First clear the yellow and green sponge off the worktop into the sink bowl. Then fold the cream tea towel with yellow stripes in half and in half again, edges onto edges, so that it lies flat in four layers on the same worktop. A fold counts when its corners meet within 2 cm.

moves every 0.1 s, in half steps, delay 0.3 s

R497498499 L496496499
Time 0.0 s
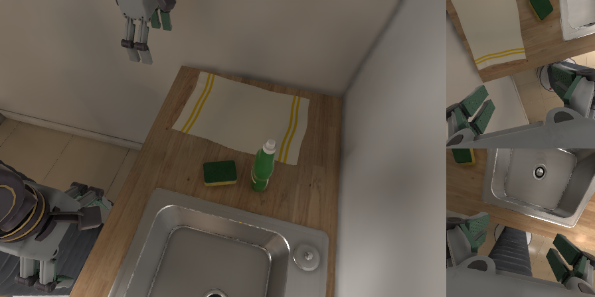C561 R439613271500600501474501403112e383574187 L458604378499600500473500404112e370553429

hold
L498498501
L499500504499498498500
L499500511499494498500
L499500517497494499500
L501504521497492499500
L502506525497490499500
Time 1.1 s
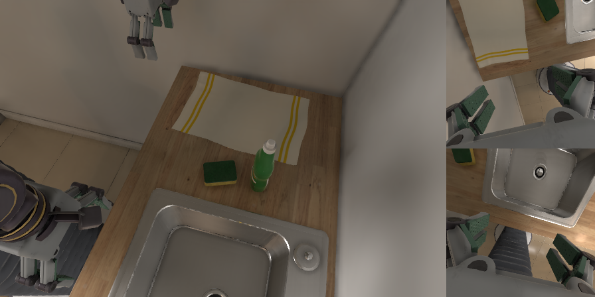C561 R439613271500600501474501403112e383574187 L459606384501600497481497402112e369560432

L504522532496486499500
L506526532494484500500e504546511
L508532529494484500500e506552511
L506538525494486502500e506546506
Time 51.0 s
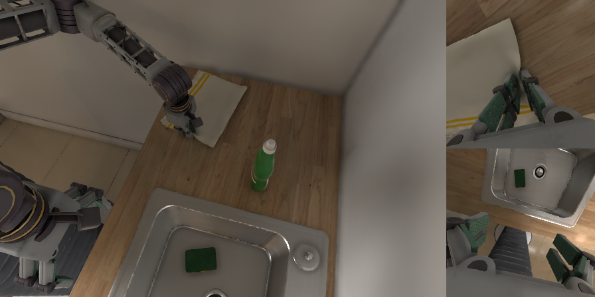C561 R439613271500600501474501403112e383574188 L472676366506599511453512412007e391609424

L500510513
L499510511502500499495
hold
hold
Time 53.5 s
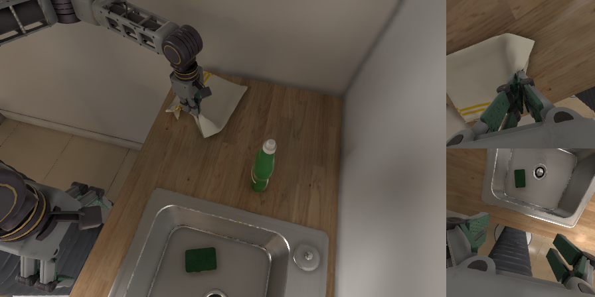C561 R439613271500600501474501403112e383574187 L478658380500600500453500412003e388603427

L539494586
L539504584e519500487
L535520581
L530534572
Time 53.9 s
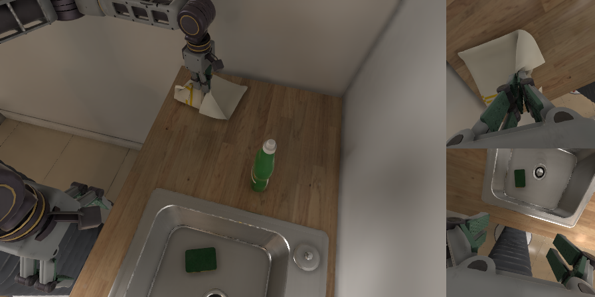C561 R439613271500600501474501403112e383574187 L486654398500600499453499412003e389603427

L523550556
L517552539
L511544526
L505526515
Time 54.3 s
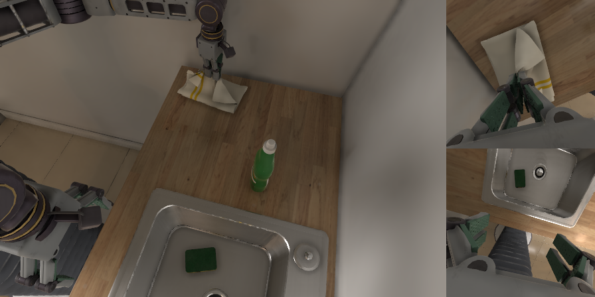C561 R439613271500600501474501403112e383574187 L494661414500600499453499412003e393604424

hold
L497498499
hold
hold
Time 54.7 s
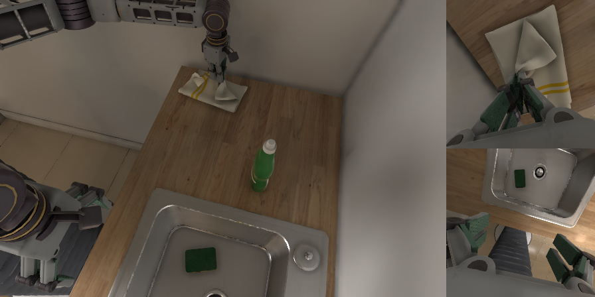C561 R439613271500600501474501403112e383574187 L496668418500600500453500412003e394606422

hold
hold
hold
L498506501
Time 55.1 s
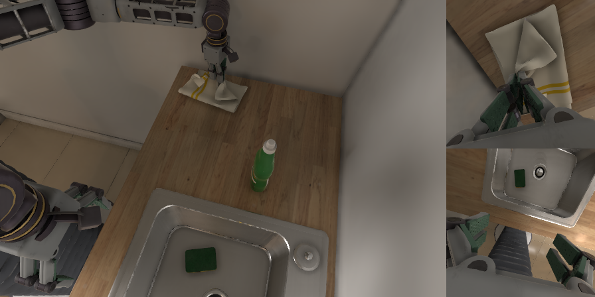C561 R439613271500600501474501403112e383574187 L496668418500600500453501412003e394606422

L499514504
L501518508
L501516508500500500510
L503508508
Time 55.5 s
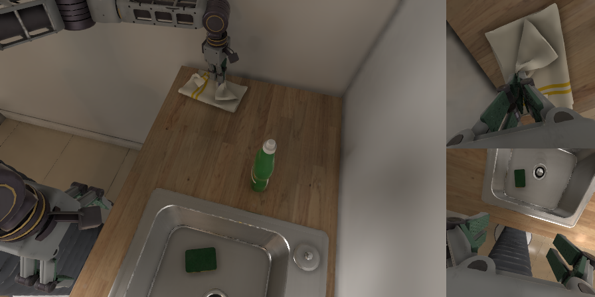C561 R439613271500600501474501403112e383574187 L496670419500600500453500412003e394606422

L503500509499500498519
L504494511
L502494512
L500496506
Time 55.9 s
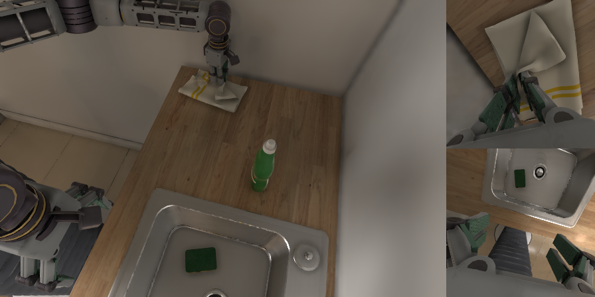C561 R439613271500600501474501403112e383574187 L497673421500600500453500412022e396608421

hold
L497496499
hold
hold
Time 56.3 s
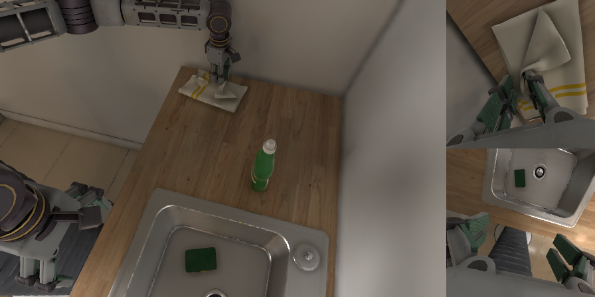C561 R439613271500600501474501403112e383574187 L498673423501600500453500412026e396608420

L497474499
L495452497
L492442496
L491446492500498500500
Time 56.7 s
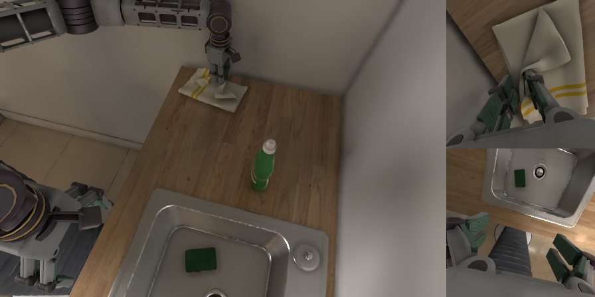C561 R439613271500600501474501403112e383574187 L498672423501600500453500412026e396608420

L493464492500488500500
L493484492501478502496
L494492494500470500500
L494494496500466500494
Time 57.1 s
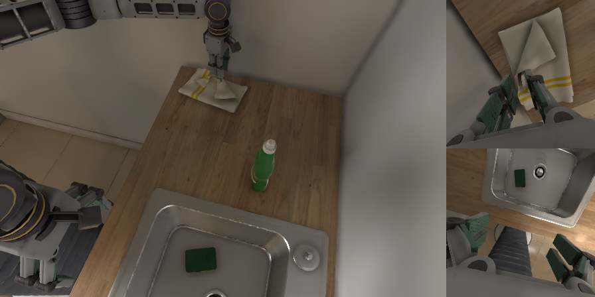C561 R439613271500600501474501403112e383574187 L497662422501600500456500410026e395605422

L492494496500464500500
L492494494500464500500
L492496494500466500497
L494496494500466500495
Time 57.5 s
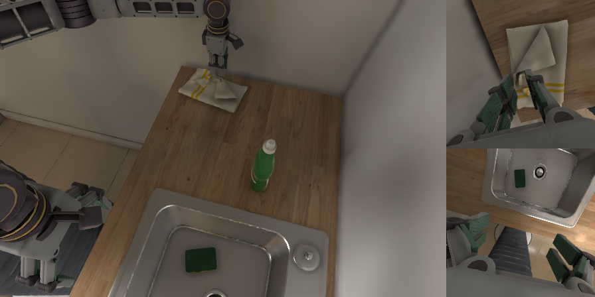C561 R439613271500600501474501403112e383574187 L497661421500600500476500403025e395605422

L494496494500466500500
L493496492500466500500
L491498492499466498500e500498500
L491498492497464499496e502496499
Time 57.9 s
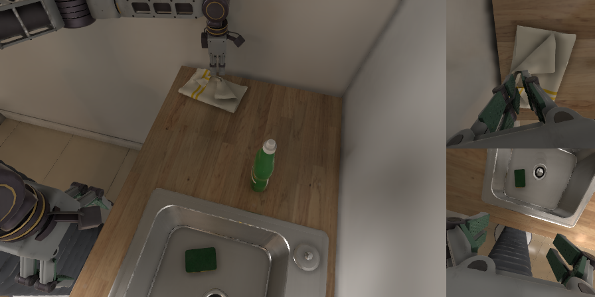C561 R439613271500600501474501403112e383574187 L496661420500600501506501400015e394605423

L492498494498464501500
L493500492500466500500
L492500490500466500500
L491498492500466500497
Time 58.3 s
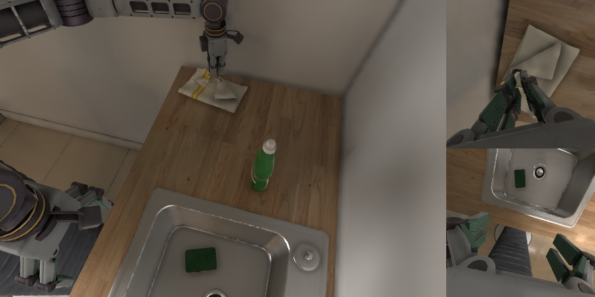C561 R439613271500600501474501403112e383574187 L495661419500600500532500405011e393604424

L491498492500466500500
L491498492500466500500
L491498492500466500500
L492500494500464500500
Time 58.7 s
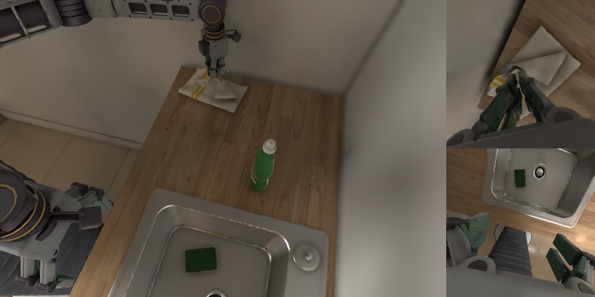C561 R439613271500600501474501403112e383574187 L494662417500600500556500417007e392605424

L492500494500464500500
L493498492499466498493
L493498492499466498500
L491500492500468500500
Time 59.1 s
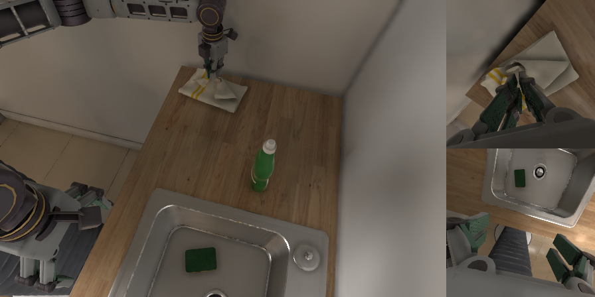C561 R439613271500600501474501403112e383574187 L492663416500600500574500432007e391605425

L494498494500480500500
hold
hold
hold
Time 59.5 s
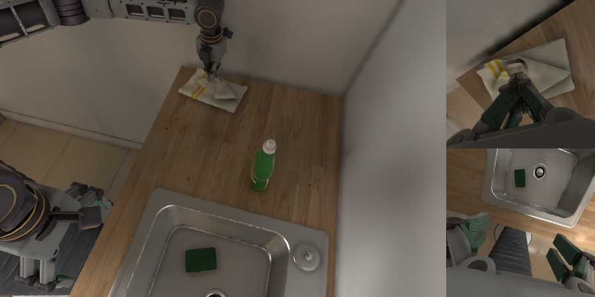C561 R439613271500600501474501403112e383574187 L491664415501600501588500452000e390605425

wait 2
L492510494
L489526491
L489534491
L492534494
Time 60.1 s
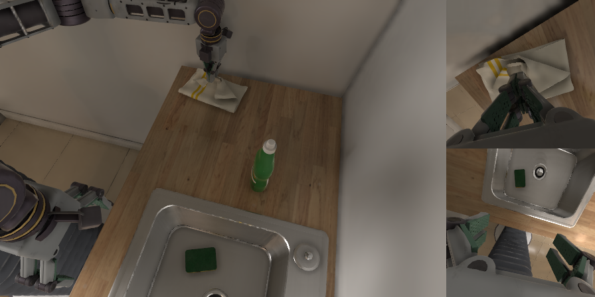C561 R439613271500600501474501403112e383574187 L491664415501600500588500453000e390605426

L494530496
L495524497500500500517
L496512499
L497500499500500500537
